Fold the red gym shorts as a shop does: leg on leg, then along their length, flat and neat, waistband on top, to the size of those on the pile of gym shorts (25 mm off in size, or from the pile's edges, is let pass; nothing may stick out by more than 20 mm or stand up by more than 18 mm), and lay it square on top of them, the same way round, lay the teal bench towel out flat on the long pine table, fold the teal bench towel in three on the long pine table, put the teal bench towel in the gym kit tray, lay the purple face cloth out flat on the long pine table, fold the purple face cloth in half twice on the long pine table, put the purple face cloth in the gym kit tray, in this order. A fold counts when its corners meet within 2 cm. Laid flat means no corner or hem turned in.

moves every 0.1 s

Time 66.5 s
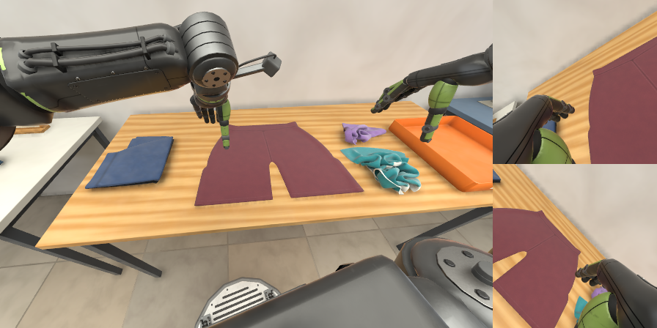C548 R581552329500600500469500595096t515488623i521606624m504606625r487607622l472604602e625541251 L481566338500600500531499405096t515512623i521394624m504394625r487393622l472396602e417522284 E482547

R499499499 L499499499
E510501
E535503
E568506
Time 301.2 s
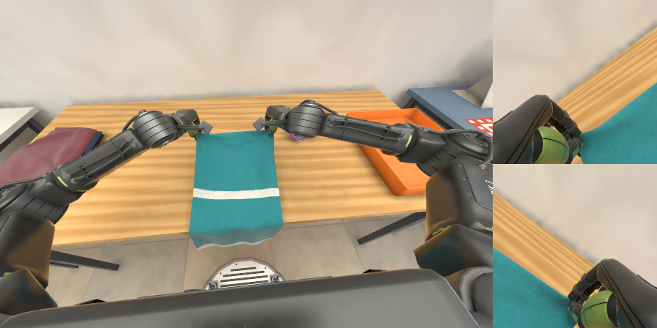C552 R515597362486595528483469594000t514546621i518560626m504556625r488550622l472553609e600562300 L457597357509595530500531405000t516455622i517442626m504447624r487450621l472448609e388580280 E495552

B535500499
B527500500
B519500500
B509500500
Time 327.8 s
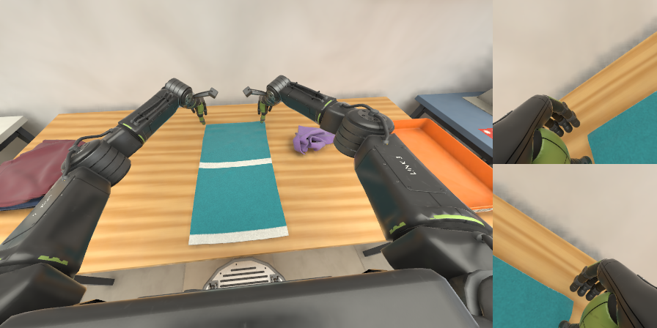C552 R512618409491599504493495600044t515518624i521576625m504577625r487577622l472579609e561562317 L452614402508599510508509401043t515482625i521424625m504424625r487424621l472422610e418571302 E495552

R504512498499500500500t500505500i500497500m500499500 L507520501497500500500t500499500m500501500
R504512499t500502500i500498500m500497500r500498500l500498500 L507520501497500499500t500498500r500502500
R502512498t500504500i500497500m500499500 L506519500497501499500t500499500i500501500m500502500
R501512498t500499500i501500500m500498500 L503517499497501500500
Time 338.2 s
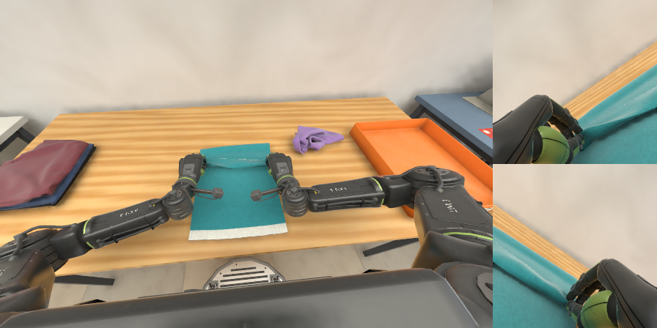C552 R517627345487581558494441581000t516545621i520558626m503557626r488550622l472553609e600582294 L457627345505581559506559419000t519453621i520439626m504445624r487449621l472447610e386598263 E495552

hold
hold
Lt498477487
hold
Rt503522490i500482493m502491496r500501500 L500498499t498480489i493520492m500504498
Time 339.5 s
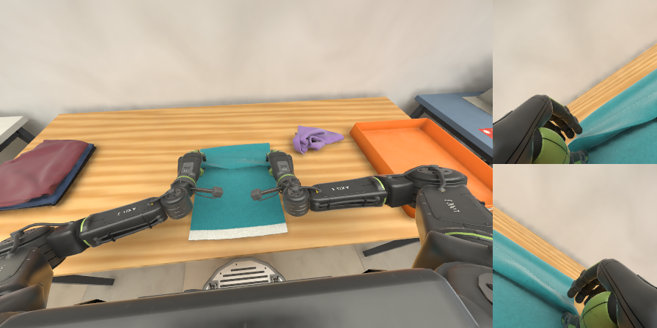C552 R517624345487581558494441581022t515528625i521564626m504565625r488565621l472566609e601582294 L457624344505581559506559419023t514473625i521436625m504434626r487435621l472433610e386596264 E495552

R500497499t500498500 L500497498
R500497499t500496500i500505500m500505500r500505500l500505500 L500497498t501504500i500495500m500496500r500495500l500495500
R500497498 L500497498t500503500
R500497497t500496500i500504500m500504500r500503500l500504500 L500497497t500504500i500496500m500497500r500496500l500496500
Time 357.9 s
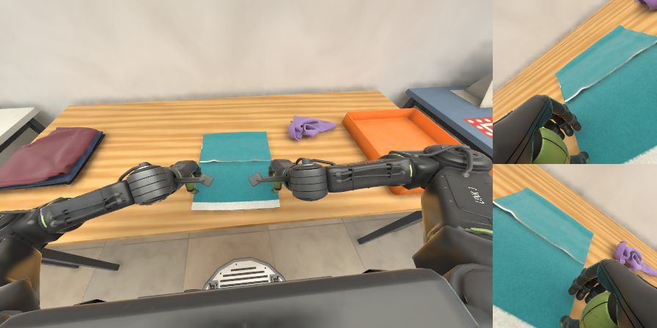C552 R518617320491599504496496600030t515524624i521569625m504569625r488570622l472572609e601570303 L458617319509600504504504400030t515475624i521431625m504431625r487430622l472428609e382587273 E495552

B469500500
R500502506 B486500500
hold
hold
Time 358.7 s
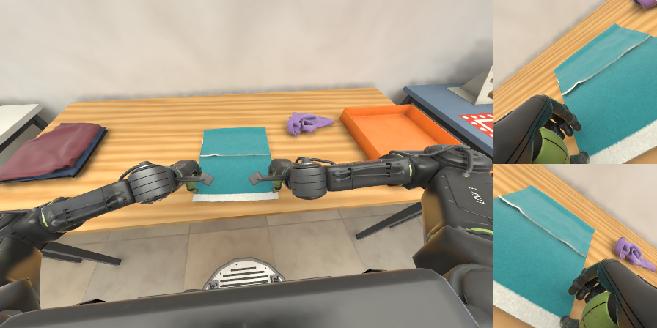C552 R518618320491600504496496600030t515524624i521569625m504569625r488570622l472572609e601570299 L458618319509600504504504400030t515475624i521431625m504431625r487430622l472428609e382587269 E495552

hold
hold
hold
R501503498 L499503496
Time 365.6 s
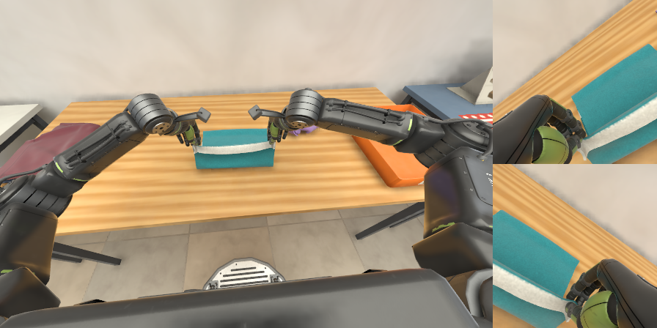C552 R517601354491600500495500600000t517543622i521558625m504555624r488551622l472553609e597558304 L455601350508600500505500400000t517450620i524445625m504448624r487451622l472449609e390577284 E495552

R499498526499500500500 L499499525499500500500
R499501526499500500500 L498501525499499500500
R500504525498500500500 L498504525499500500500
R500506525 L499507525499500500500
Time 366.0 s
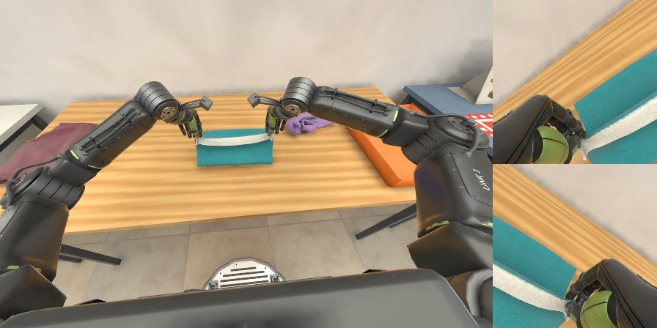C552 R517602365491600497494503600000t517543622i522558625m504554624r488551622l472553609e593559307 L454602361508600498505498400000t517450620i524445625m504448624r487451622l472449609e395577288 E495552

R500508525499500500500 L499509525499500500500
R499510525499500500500e486500508 L499510524498500500500
R499511524499500500500e485502508 L498511523
R499510522499500500500e484504508 L499511521499500499500
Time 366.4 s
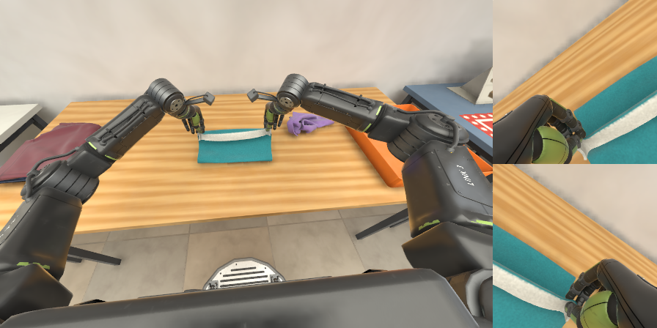C552 R516607376492599494494505600000t517543622i522558625m504554624r488551622l472553609e587559310 L454607371508600495505495400000t517450620i524445625m504448624r487451622l472449609e401577292 E495552

R500511519499500500500 L499511519499500499500
R500511517499500500500 L499511517499499500500
R500512515 L499512515499499500500
R499512515499501500500 L499513514499500500500
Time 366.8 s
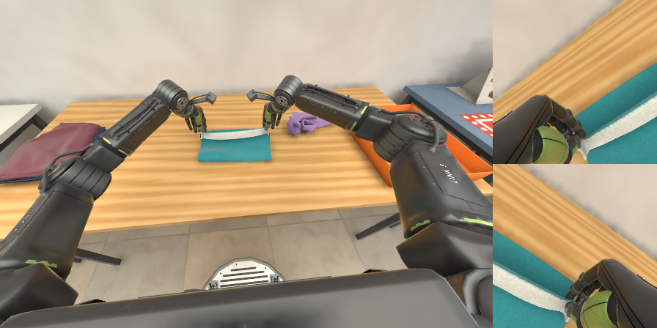C552 R516612383492599492494508600000t517543622i522558625m504554624r488551622l472553609e582562312 L454612379509599493506492400000t517450620i524445625m504448624r487451622l472449609e406577295 E495552

R500513513 L499514512
R499514511499500500500t502526487 L499514511500500500500
R500514510 L499514509499500500500
R500513509 L499514508
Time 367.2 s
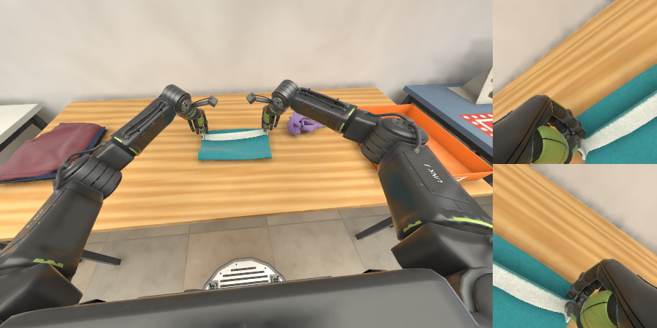C552 R516619389492599490495510599000t517543622i522558625m504554624r488551622l472553609e577565313 L453619384509599491505490401000t517450620i524445625m504448624r487451622l472449609e411578297 E495552

R500513507500500500500i498480492m501493497r500499500l500499500 L500513507
R500511506499500500500 L499511506499500500500
R500506503 L499506503
Rt502526486m500492497 L500501500i496518492
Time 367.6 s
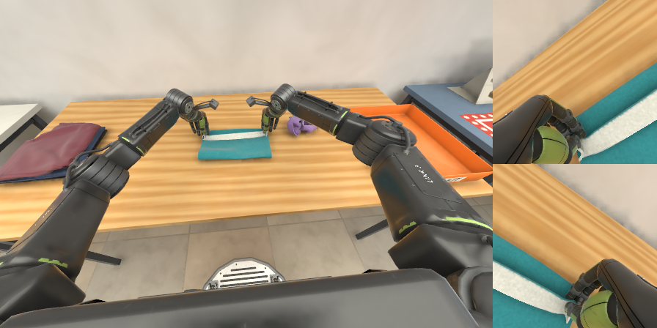C552 R516623391492599489494511599000t517543622i521558626m505554624r488550622l472553609e573567314 L453623386509599490505489401000t517450620i524445625m504448624r487451622l472449609e414579298 E495552

Rt502527486
Ri499479492l501499500 Lt502480489
Rr500499500 Lm500506497
Lr500501500
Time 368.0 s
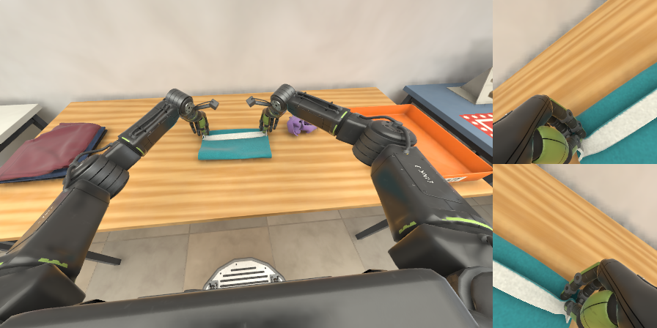C552 R516623391492599489495511599000t518544622i530554625m504553624r488550622l473552609e573567314 L453623386509599490505489401000t516449620i524446625m504449624r487451622l472449609e414579298 E495552

Rt501527486i490484493m500492497r500498500l500498500
R500499499
R500500499501500500500 L500500500501500500500e500497501
R500502499502500500500t503527486i493481492 L500502501502500501500
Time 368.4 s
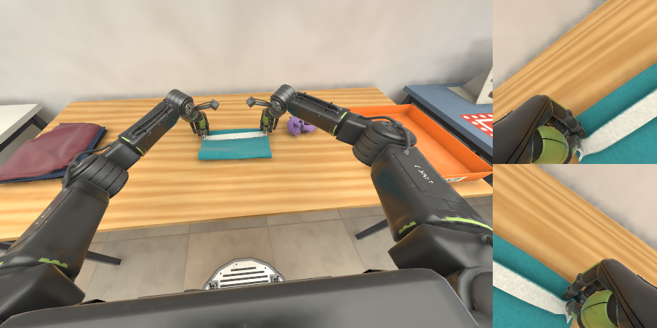C552 R515624391492599490495510599000t516545622i526555626m503552625r488548622l472550609e573567314 L453624387509599491505490401000t516449620i524446625m504449624r487452622l472449609e414579298 E495552

R501502498503500500500m502492496 L499502501503500501500
R501501498 L500501500502500500500m501506497
R501500499502500500500t503521489i495484493m502494497r500501500l500502500 L500500500502500500500t502485492i496515494m501504498r500498500l500499500
Rt500507497i496491496m501499499r500505500l499505500 Lt500499499i497507497m501499500r500494500l500495500
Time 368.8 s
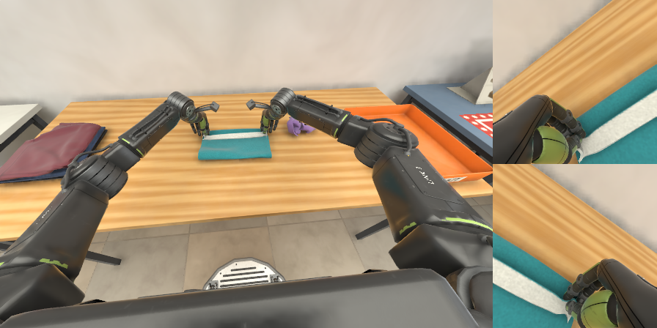C552 R516624391492599493494507600000t516545623i525556626m504553625r488549622l472551609e575568313 L453624388509599494505493400000t516450620i523445626m504449624r487451622l472448609e413579298 E495552

R500499499501500500500t499491501i496503499m500507500r500509500l500511500 L500499499501500500500t499515503i498496499m500492501r500490500l500490500
R500498499501500500500t499491502i497501499m500504500r500507500l500507500 L499498499501500500500t499515504i499498499m500493501r500492500l500493500
R500498499501500500500t499482502i497506499m500511501r500510500l500508500 L500498499501500500500t499521504i500491500m500487502r500492500l500490500
R500497499501500500500t499488501i498504499m500505500r500506500l500505500 L501498499501500500500t499511502i500495501m500494501r500494500l501495500
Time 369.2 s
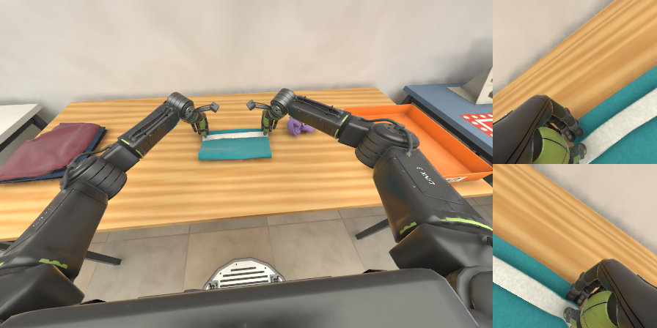C552 R516624391492599494495505600013t515533624i521560625m504561625r488559622l472561609e575568313 L453624388509600495505495400013t515467624i521439625m504438625r487440621l472438609e413579298 E495552

R500497498501500500500t500489500i499509500m500508500r500509500l500508500 L501497498501500500500t500509500i500492500m500492500r500491500l500492500
R500497499501500500500t500498500i500503500m500502500r500505500 L500497498501500500500t500502500i499497500m500498500r500495500l500496500
R500498499501500500500t500495500i501507500m500507500r500508500l500509500 L500498499501500500500t500506500i500493500m500494500r500492500l500492500
R500498499501500500500t500498500i501503500m500503500r500505500l500505500 L500498499501500500500t500503500i500496500m500497500r500497500l500496500
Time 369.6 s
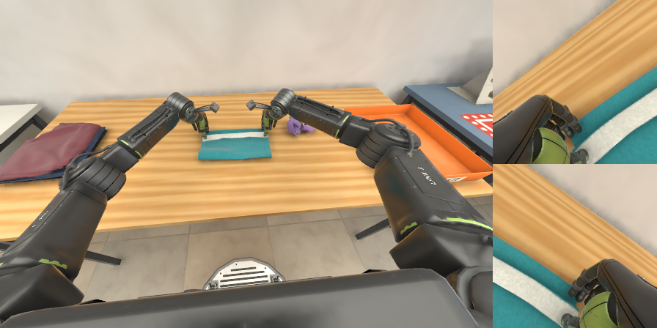C552 R516624391492600496495504600026t515526624i521567625m504567625r488567622l472570609e576568313 L453624388509600496505496400026t515473624i521433625m504433625r487432622l472430609e412579297 E495552

R500498499501500500500t500493500i500508500m500508500r500508500l500508500 L500498499501500500500t500508500i500492500m500493500r500493500l500492500
R500497499502500500500t500497500i500503500m500503500r500503500l500503500 L499497499502500500500t500503500i500498500m500498500r500498500l500498500
Rt500492500i500508500m500508500r500508500l500508500 Lt500508500i500492500m500492500r500492500l500492500
R499498498501500500500t500497500i500502500m500502500r500503500l500503500 L500497499502500500500t500503500i500497500m500497500r500497500l500497500
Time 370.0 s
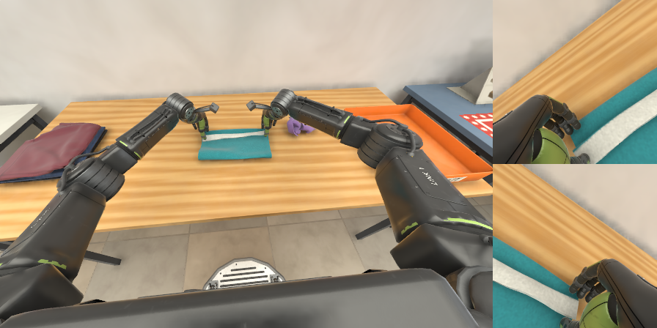C552 R516623391492600498495502600039t515520624i521574625m504574625r488575622l472577609e576568313 L453623388509600498505498400039t515480624i521426625m504426625r487426622l472424610e411580297 E495552

R499498498502500500500t500491500i500508500m500508500r500508500l501507500 Lt500509500i500491500m500491500r500491500l501492500
Rt500497500i500502500m500502500r500502500l501502500 L500498499502500500500t500503500i500498500m500498500r500498500l500498500
R500498499501500500500t500491500i500509500m500509500r500508500l500508500 L501497499t500509500i500492500m500492500r500491500l500492500
R500497499501500500500t500498500i500503500m500502500r500502500l500503500 L501497499501500500500t500503500i500498500m500498500r500498500l500498500
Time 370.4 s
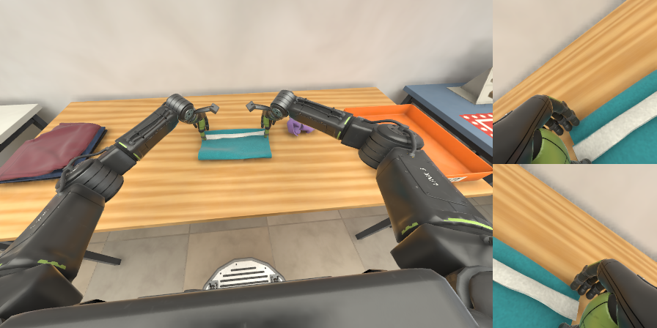C552 R515623391492600500495500600053t514513624i521581625m504581625r488581622l472584610e577568312 L453623388509600501505500400052t515487624i521419625m504420625r487419622l472416610e411580296 E495552

R500497499502500500500t501491500i500509500m500509500r500509500l500507500 L500497499502500500500t500509500i500491500m500491500r500491500l501493500
R500497499t501497500i500502500m500502500r500503500l500503500 Lt500502500i500498500m500498500r500498500l500497500
R500498498502500500500t500491500i500509500m500509500r500509500l500508498 L500498498501500500500t500509500i500491500m500491500r500491500l501494499
R500497499t500497500i500502500m500503500r500503500l500502499 L501497499501500500500t500503500i500498500m500497500r500498500l500498499
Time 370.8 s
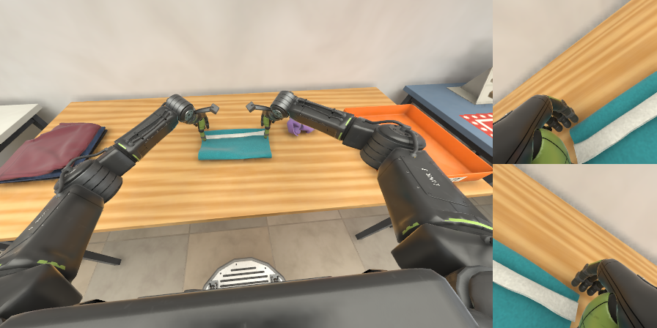C552 R515622391492600502495497600067t515506625i521588625m504588625r487588622l472590609e578568312 L453622388509600503505502400066t515493624i521412625m504413626r487412622l473412610e410580296 E495552

R500498499501500500500t500491500i500509500m500509500r500509500l500508497e500498500 L501497499502500500500t500510500i500491500m500490500r500491500l500492497
R499497499502500500500t500497500i500503500m500503500r500503500l500503499e499498501 L500497499t500503500i500497500m500497500r500497500l499495498
R499497499t500491500i500509500m500509500r500509500l500508497e500498500 L499498498501500500500t500509500i500491500m500491500r500491500l500493497
R499497498501500500500 L500498499502500501500l499493497
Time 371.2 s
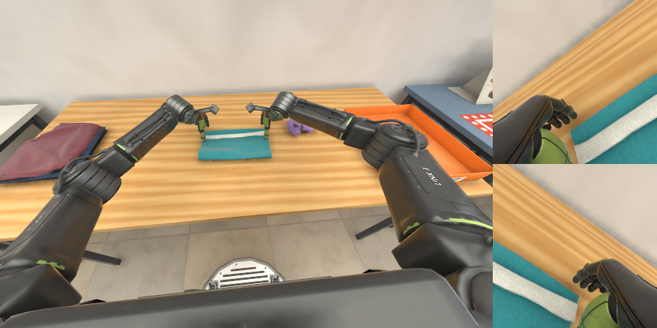C552 R515622391491600504495495600082t515499625i521596626m504595626r487596622l472597606e578567312 L453622388509600505505504400082t514501625i521405626m504405626r487405622l473408608e409581296 E495552

R500498499501500500500 L501498499
hold
R500499499 Ll499496498
hold
Rt500501500i500499500m500499500r500499500l500499501 Lt501499500i500501500m500501500r500501500l500498499
R497499498501499501500t500504501i500498501 L502499498501501499500t501496501i500502501
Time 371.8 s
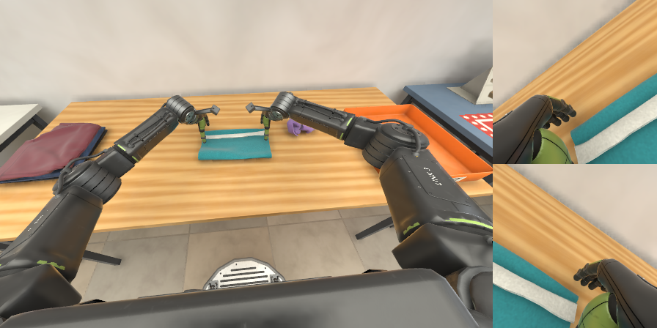C552 R515621391491600505495495600088t515495625i521598625m504598625r487599622l472599605e579567312 L454621388508600506505505400088t515505625i521402625m504402626r487402622l473404607e409581295 E495552

R494499498502497501500t500502500i500498500m500498500 L505499497502502499500t500498500i500502500m500502500l500499500
R492499498504495500500t500505501i500498500r500497500l500498501 L508499496503503500500t500495501i500502501m500501500r500502500
R491498498505494500500t500499499i500500499m500498500r500499500l500501500 L509498497504504500500t500500499i500500499m500502499l500502501
R492499498504494500500t500502500i500497500m500496500r500496500l500498501 L508499497505504500500t500498500i500503500m500504500r500504500
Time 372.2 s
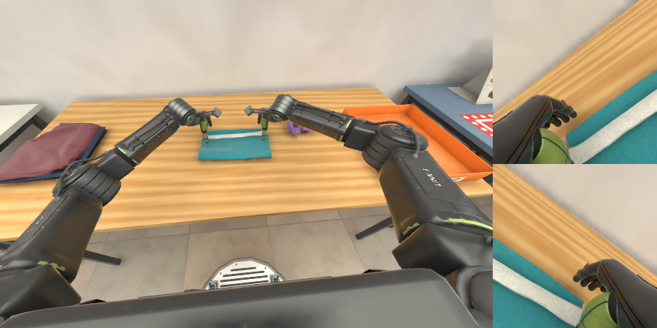C552 R512621391490599509488490599082t515499625i521596626m504596625r487596622l472597606e579568312 L457621387509599510501509400082t515500625i521404626m504404625r487404622l473404607e409582294 E495552

R494499499504494501500t500501499i500496500m500495500r500496500l500496502 L506499498505505500500t500498499i500502499m500505500r500504500l500503501
R495499500505495501500t500503500i500495500m500495500 L504499498505505500500t500496500i500504500m500505500r500504500
R498500501505495501500t500503500r500497500 L502499499504504500500t500499500i500499500m500501500
R499504503t500506500i500497500 L501503500503503500500t500491501i500505501m500503500
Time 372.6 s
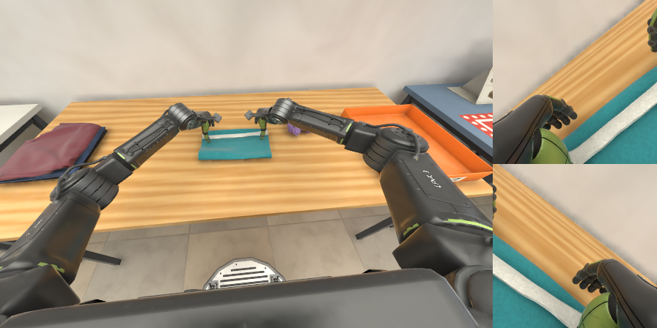C552 R510621392488598515480483597075t515501625i521591625m504591625r488593622l472594608e580570311 L459621387510598516494516402075t515498625i521407626m504409625r487408622l473407608e407584293 E495552

R500508506501499500500t500501500i500499500 L500507503t500498500i500501500m500501500
R499506504t500503500i500498500m500499500 L500507503t500492500i500505500m500503500
R500502501t500499500i500501500m501500500 Lt500488500i500506500m500504500r500506500l500505502
Rt500499500m500501500 Lt500503499i500500499m500499500r500501500l500500501
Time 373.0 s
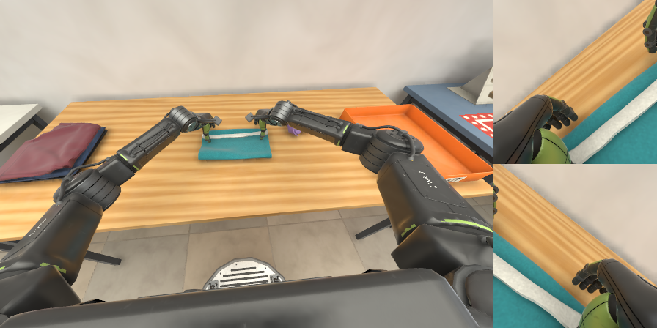C552 R509624394488598515479483596071t515504625i521589625m504590625r488592622l472593608e579571311 L459624388510598517493518402064t515490625i521412626m504411625r487409622l473408608e408585293 E495552

Rm500501500 Lt500508499l500501500
Ll500498499
Lt500505500i500498500
R500499501 L499499500
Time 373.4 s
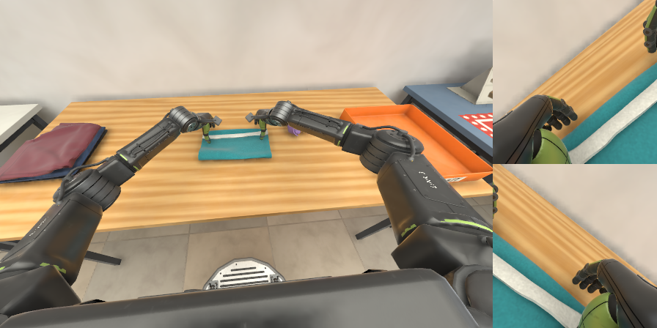C552 R510624394488598515480483596073t515503625i521591625m504591625r488592622l472593608e579571311 L459624388510598517493518402073t515497624i521410625m504409625r487409622l473411609e408585293 E495552

R499499504 L499499504
R499498508 L500499508
R499498510 L500498510
R500498510 L499498510
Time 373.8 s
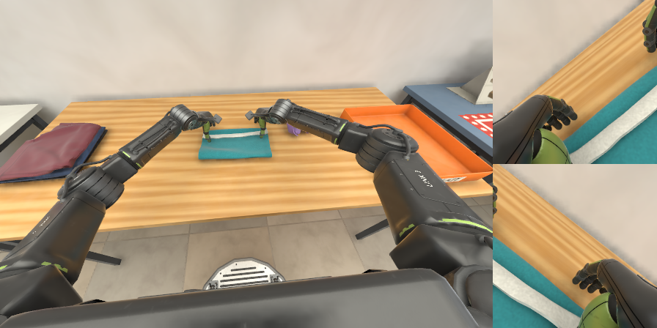C552 R509624397488598515480483596073t515502625i521591625m504591625r488592622l472593608e576571312 L459624392510598517493517402074t515498624i521409625m504409625r487409622l473411609e410584294 E495552

R499498509 L499498509t499499500
R500497508 L500497508
R499495508 L499495508
R499493508 L499494509t500498500
